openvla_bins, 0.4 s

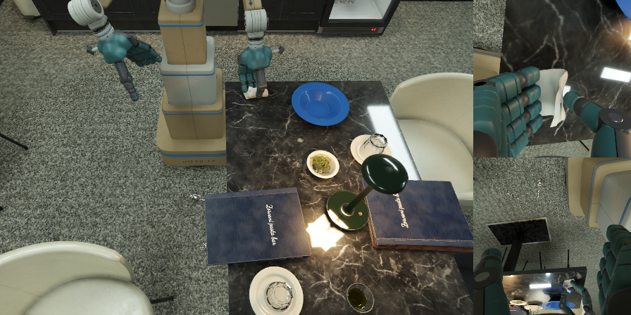R -357 -305 1046, 35 52 78, 11 -85 51, 156, tips 0 -96 181, 43 93 184, 14 93 184, -14 93 184, -43 93 184. L 83 -288 1172, 6 74 67, 28 63 -72, 35, tips 0 32 180, 43 -29 183, 14 -29 183, -14 -29 183, -43 -29 183. Camera 1630, 2 -51 -86

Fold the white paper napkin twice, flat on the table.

128 128 128 128 128 128 255 128 128 128 128 128 128 128 128 128 128 128 128 128 128 128 127 124 131 121 130 125 33 128 119 125 128 134 127 128 134 127 128 134 127 128 134 127
